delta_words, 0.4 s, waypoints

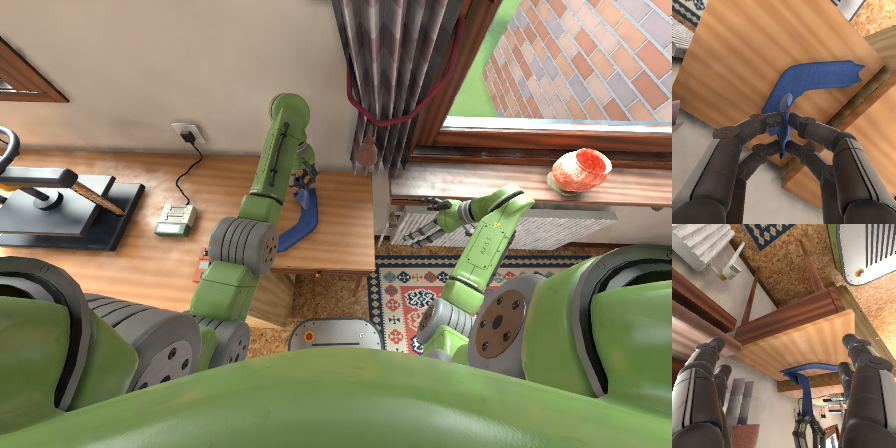R 261 676 348, -48 84 25, -48 -1 -88, 126, tips 18 -74 147, 18 74 147, -18 74 147, -18 -74 147. L -105 622 463, 0 100 0, -83 0 -56, 0, tips 18 9 145, 18 -7 143, -18 -9 144, -18 8 144. Base. Camera 1548, 0 89 45, 100 0 0

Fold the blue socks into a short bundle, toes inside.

R right 0 L left 3 down 22 near 21 ccw 1 close 1t501484492i500521488m500523488r500477488
